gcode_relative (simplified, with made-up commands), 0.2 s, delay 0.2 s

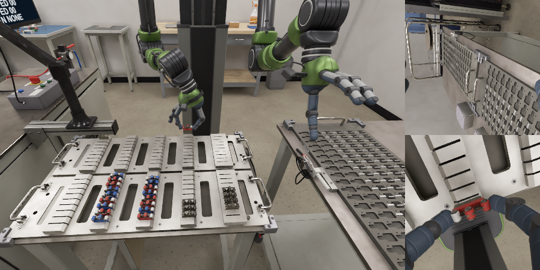R 359 -82 83, 0 -13 -99, -24 -96 13, 59, tips 0 -27 145, 12 24 149, -12 74 147. L 670 221 303, 88 0 -47, -47 0 -88, 126, tips 0 75 145, 12 -74 147, -12 -74 147. Base. Camera 987 -71 512, -79 6 -61, 6 100 2

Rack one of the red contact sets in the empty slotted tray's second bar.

T1 G91 G1 X0.6 Y0.0 Z-2.2 A0.0 B0.0 C0.0 S43.9
